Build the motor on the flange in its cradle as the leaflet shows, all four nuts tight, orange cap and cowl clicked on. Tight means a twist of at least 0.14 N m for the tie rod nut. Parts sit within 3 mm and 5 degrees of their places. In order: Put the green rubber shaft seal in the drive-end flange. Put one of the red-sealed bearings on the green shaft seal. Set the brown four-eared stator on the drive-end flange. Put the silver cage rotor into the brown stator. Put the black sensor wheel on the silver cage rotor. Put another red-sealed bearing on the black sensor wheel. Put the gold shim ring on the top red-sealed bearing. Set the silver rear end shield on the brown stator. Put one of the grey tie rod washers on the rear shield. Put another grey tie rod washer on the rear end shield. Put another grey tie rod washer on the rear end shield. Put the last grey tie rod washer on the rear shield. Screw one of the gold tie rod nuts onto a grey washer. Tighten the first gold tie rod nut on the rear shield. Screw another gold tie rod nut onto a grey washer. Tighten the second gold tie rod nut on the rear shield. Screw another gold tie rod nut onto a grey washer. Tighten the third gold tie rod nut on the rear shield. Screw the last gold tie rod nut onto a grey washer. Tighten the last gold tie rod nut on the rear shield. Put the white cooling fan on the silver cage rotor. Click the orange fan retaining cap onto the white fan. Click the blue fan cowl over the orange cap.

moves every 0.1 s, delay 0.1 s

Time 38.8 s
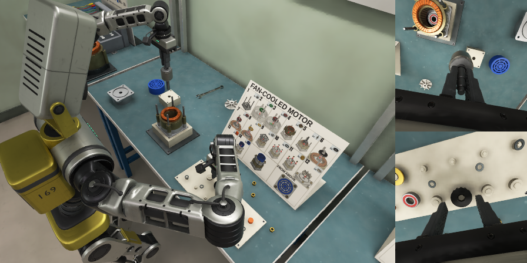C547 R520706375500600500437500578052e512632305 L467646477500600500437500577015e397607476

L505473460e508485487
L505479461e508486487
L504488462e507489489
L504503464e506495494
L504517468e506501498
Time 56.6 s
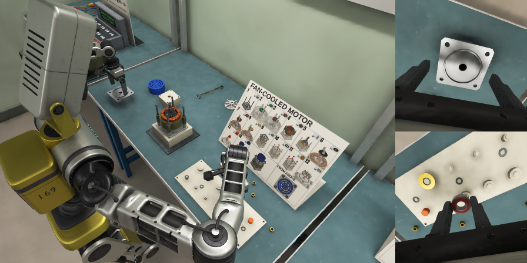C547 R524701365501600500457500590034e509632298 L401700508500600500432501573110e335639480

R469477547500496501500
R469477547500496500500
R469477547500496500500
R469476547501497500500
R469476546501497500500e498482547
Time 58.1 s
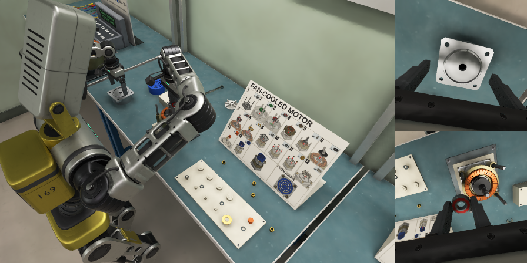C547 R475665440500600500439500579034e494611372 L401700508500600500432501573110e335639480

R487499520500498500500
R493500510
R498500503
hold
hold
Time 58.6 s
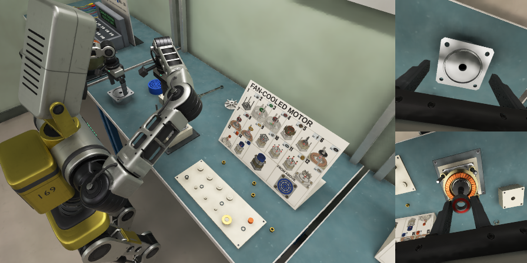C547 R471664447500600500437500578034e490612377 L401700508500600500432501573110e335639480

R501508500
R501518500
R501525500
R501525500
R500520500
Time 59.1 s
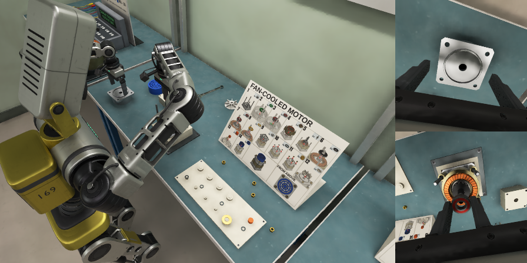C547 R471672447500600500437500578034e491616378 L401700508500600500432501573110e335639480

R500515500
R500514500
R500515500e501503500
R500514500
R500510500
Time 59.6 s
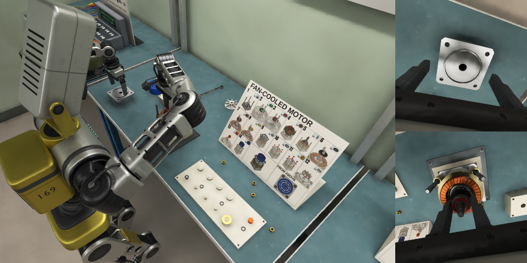C547 R471681447500600500437500578034e492618378 L401700508500600500432501573110e335639480

R500506500
hold
hold
R500500500500500500514
R500500500500500500510
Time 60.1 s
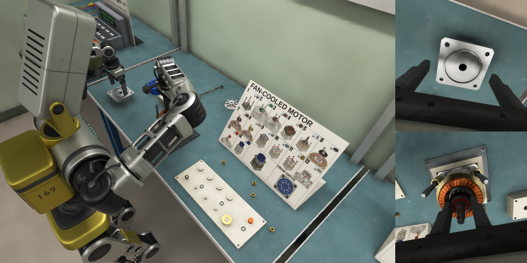C547 R471683447500600500437500578039e492619379 L401700508500600500432501573110e335639480

hold
R500500500
hold
hold
R500490500
R500478499
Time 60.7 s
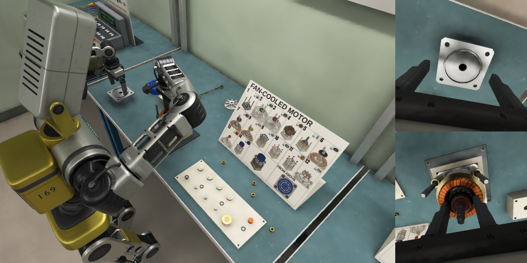C547 R471682447500600500437500578044e492619378 L401700508500600500432501573110e335639480

R501466498
R503461495
R508468486500501500500
R513482475500502500500
R519498463500503500500
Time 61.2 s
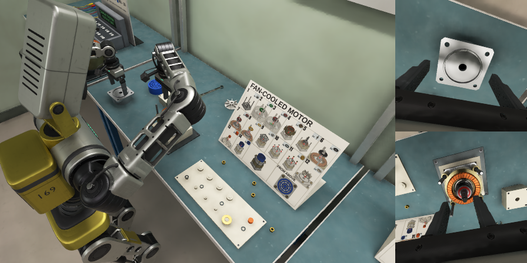C547 R473666442500600500438500578044e495611371 L401700508500600499432501573110e335639480

R523509455500504500500e527497456
R525517450500504500500e527501452
R525521450500504500500e525506452
R525523451499504500500e521509452
R525523451499504501500e517511451
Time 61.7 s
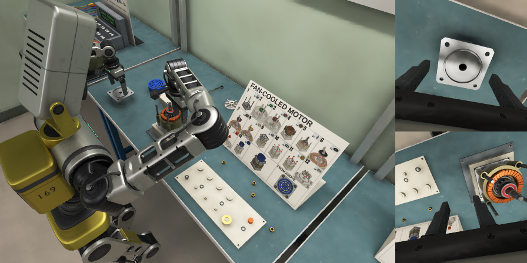C547 R486673418501600501443500582044e508613346 L401700508500600499432501573110e335639480

R525522451499503501500
R525522450499503500500
R525522450499504500500
R525522451500504500500
R525522451500504500500e496516448
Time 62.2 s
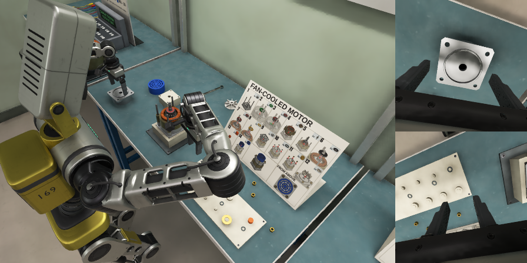C547 R499685391500600500449500586044e513622318 L401700508500600499432501573110e335639480

R525522450499504500500
R525522451499503499500
R525523451499503499500
R525522450500504500500
R525522451500504500500
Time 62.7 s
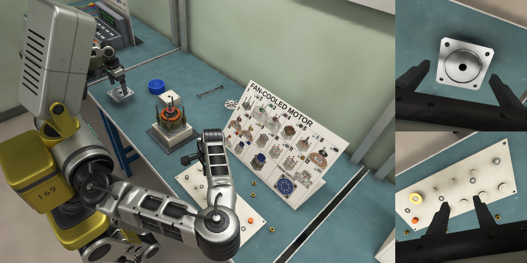C547 R512697365500600500455500589044e505633290 L401700508500600499432501573110e335639480

R524521453499504500500
R522518458499503500500
R516514468500502500500
R510509480500502499500
R505505490
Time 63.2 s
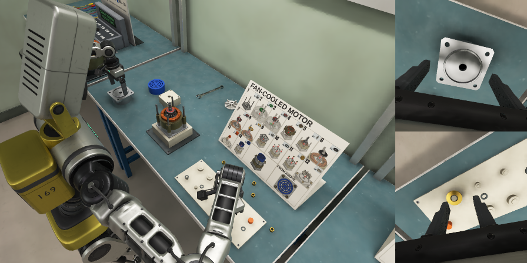C547 R523706343499600501460499592044e495641277 L401700508500600500432501573110e335639480

hold
hold
hold
R499507502
R499515502
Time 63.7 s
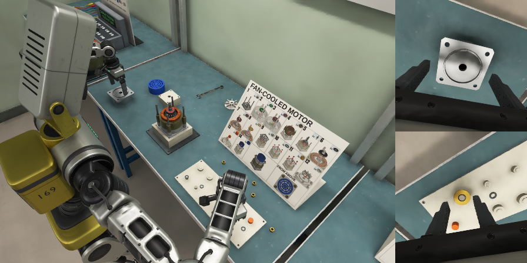C547 R524708342500600500461500592044e495641276 L401700508500600500432501573110e335639480

R499515501
R500511500
hold
R500502500
hold
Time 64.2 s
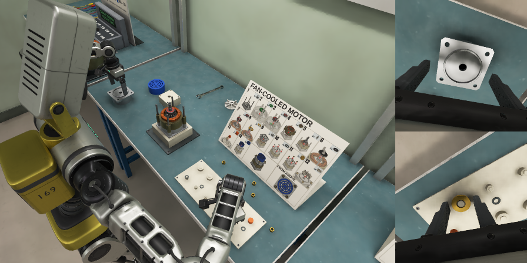C547 R524713342500600500461500592044e496641277 L401700508500600500432501573110e335639480

R500500500500500500485
hold
hold
hold
R500500500500500500493
R500500500500500500504
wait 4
R499490502
R496481506500499500500
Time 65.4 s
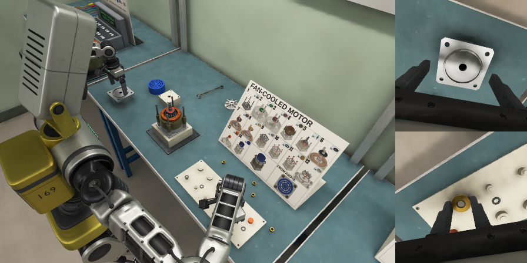C547 R524712342500600500461500592033e496641277 L401700508500600500432501573110e335639480

R491476518500498500500
R485476530500498500500
R480477541500497501500e521483527
R477478546500496501500e524480536
R476478548500496500500e523478541
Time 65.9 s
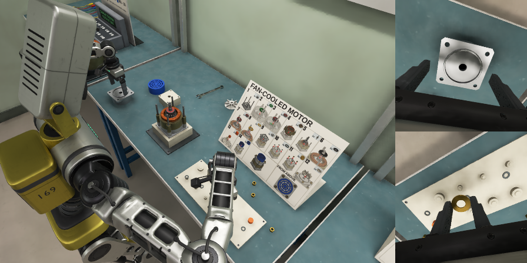C547 R515699359500600500456500590033e504635288 L401700508500600500432501573110e335639480

R475479548500497500500e520477545
R476478549500497500500e517477548
R476478549500496500500
R475479548501496501500
R475479548501496501500
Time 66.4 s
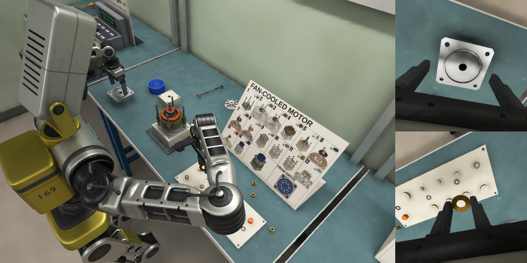C547 R502688385500600500450501587033e513623315 L401700508500600500432500573110e335639480

R476479548501497500500
R476479549500497500500e496482552
R476479548500496500500e492483550
R476478548501496500500e488486550
R476478548501496500500e485488548
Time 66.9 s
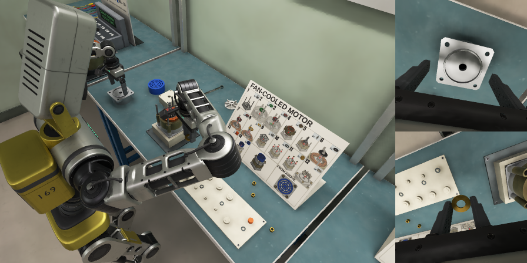C547 R489676411500600500445500583033e510615342 L401700508500600500432500573110e335639480

R476478548501496500500e481490548
R475479549500497500500e477492547
R475481549501497500500e473494547
R477485546501496500500
R479490542501496500500
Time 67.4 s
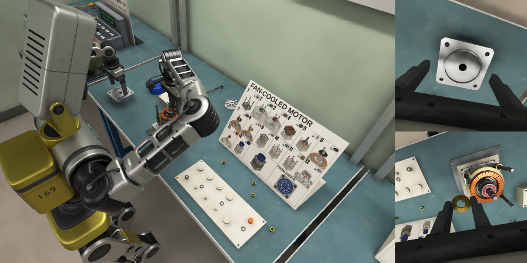C547 R476666437500600500439500579033e497611368 L401700508500600500432500573110e335639480

R484495532
R490498521
R496500510500499500500
R499500503500499500500
hold
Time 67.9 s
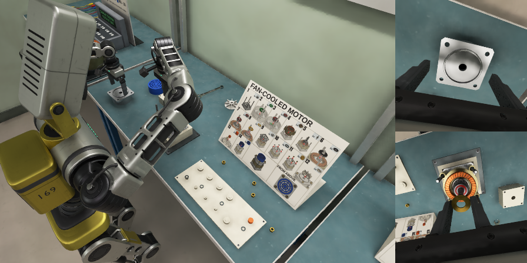C547 R471664447500600500437500578033e490612378 L401700508500600500432501573110e335639480

hold
R500508499
R500516499
R500523499
R501524500
R501521500
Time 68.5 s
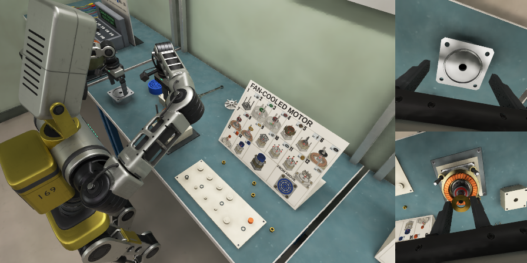C547 R471672447500600500437500578033e492616378 L401700508500600500432501573110e335639480

R500516500
R500512500
R500509500
R500508500
R500507500
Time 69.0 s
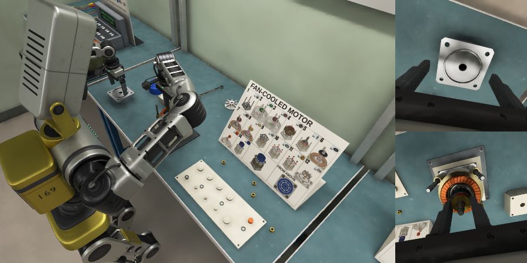C547 R471679447500600500437500578033e493619378 L401700508500600500432501573110e335639480

R500504500
hold
hold
R500500500500500500515
R500500500500500500510
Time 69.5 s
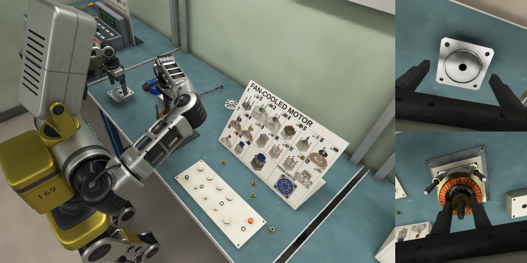C547 R471680447500600500437500578036e493620378 L401700508500600500432501573110e335639480

hold
hold
hold
hold
R500489500
R500477499
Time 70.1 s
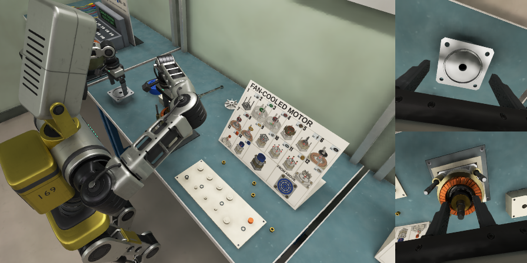C547 R471679447500600500437500578043e493619378 L401700508500600500432501573110e335639480

R501468497e497482494
R503466492
R506475478
R510489464500500500482
R514503453
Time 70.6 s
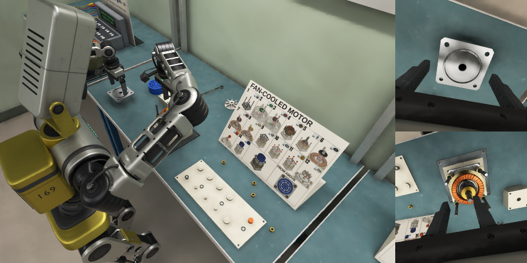C547 R474666438500600500437500578038e496611369 L401700508500600499432501573110e335639480

R515515448
R514529449e525507456
R513538453
R513541456
R512542457
